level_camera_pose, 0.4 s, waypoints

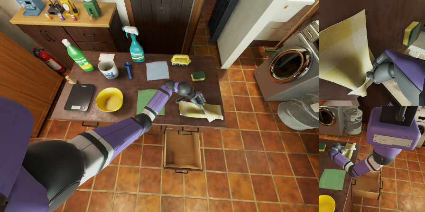R 284 690 272, 64 50 -58, 26 56 78, 0, tips 18 42 123, 22 54 121, 4 47 123, -13 48 120, -28 49 106. Base. Camera 1308, 0 93 36, 100 0 0
R571673318564550442526556578000t500500500i500500500m500500500r500500500l500500500 B500500500

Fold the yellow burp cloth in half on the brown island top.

R571672318564551442526556578014t497488499i499510502m500515501r500515501l499516502
